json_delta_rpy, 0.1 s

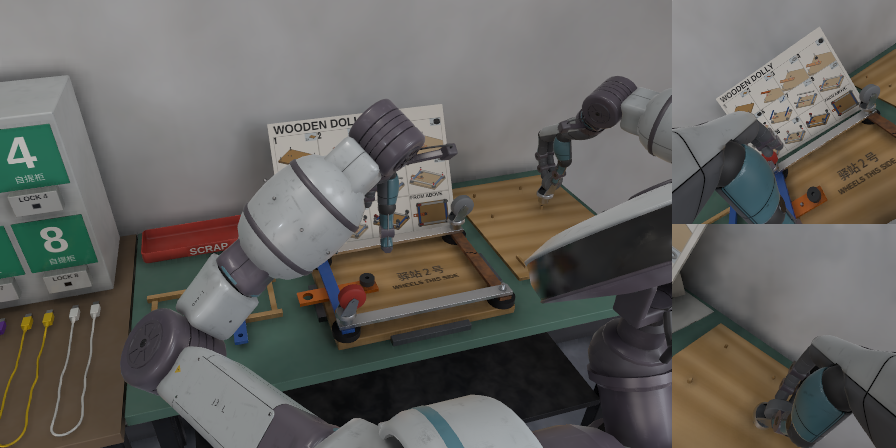R 902 -436 107, -3 -3 -100, 100 1 -3, 12, tips 22 40 153, 29 71 154, 5 73 155. L 689 86 212, 0 0 -100, -100 0 0, 119, tips 21 14 152, 30 -130 154, 6 -130 154. Base. Camera -89 341 771, 80 -19 -57, -25 -97 -3

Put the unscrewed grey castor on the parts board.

{"right": {"position": {"x": 0.3, "y": 0.7, "z": -2.6}, "rotation": {"roll": -0.2, "pitch": 0.2, "yaw": -0.3}, "grip": 0.00}}
